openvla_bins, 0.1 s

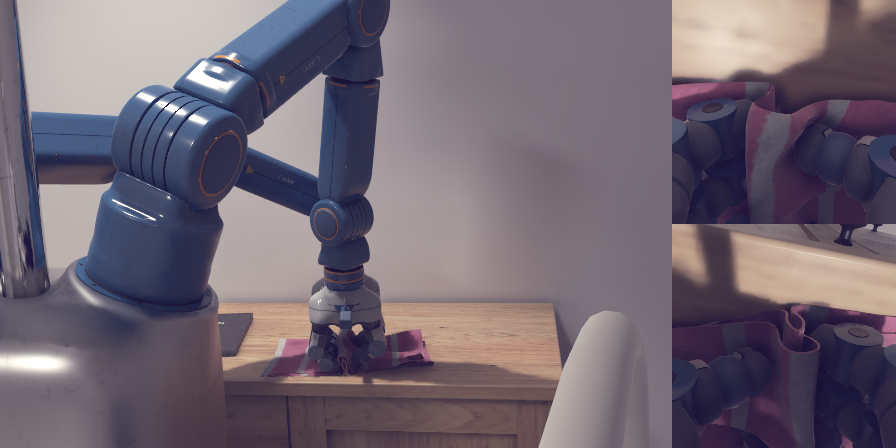R 17 202 1444, 4 96 26, -100 2 5, 15, tips 0 -18 109, 15 20 113, -15 20 113. L 20 187 1523, 6 97 22, 100 -5 -6, 13, tips 0 17 109, 16 -19 112, -15 -19 112. Camera 496, -5 -98 -19

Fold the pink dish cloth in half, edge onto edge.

128 129 128 128 128 128 33 128 126 129 128 129 129 128 130 129 128 129 128 128 128 128 30 128 130 130 128 126 129 128 126 129
